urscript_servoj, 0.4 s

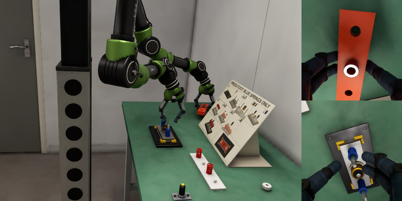R joints -55 -18 107 -34 -75 -110, 291 -17 920, -6 0 -100, -98 18 6, 32, tips 0 -25 146, 12 24 147, -12 23 147. L joints 16 16 59 34 -51 119, 578 320 855, -3 2 -100, 88 -48 -4, 36, tips 0 27 145, 12 -26 147, -12 -27 147. Torso joints 816. Base. Camera -16 -1132 1366, 18 94 -30, 98 -17 7
servoj([-0.9551, -0.3072, 1.8666, -0.5999, -1.3132, -1.9232]) # right
rq_move(190) # right
set_thumb([0.000, -0.025, 0.146]) # right
set_index([0.012, 0.024, 0.147]) # right
set_middle([-0.012, 0.023, 0.147]) # right
servoj([0.2803, 0.2743, 1.0323, 0.5858, -0.8894, 2.0783]) # left
rq_move(181) # left
set_thumb([0.000, 0.027, 0.145]) # left
set_index([0.012, -0.026, 0.147]) # left
set_middle([-0.012, -0.027, 0.147]) # left
set_torso([0.816])
set_base([0.000, 0.000, 0.0000])

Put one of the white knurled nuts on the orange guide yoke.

servoj([-0.5558, -0.4442, 1.9765, -0.5207, -1.1255, -2.1852]) # right
rq_move(172) # right
set_thumb([0.000, -0.029, 0.146]) # right
set_index([0.012, 0.028, 0.147]) # right
set_middle([-0.012, 0.028, 0.147]) # right
servoj([0.3067, 0.2157, 1.1675, 0.6604, -1.4842, 1.3725]) # left
rq_move(211) # left
set_thumb([0.000, 0.010, 0.140]) # left
set_index([0.012, -0.012, 0.143]) # left
set_middle([-0.012, -0.014, 0.143]) # left
set_base([0.000, 0.000, -0.0001])
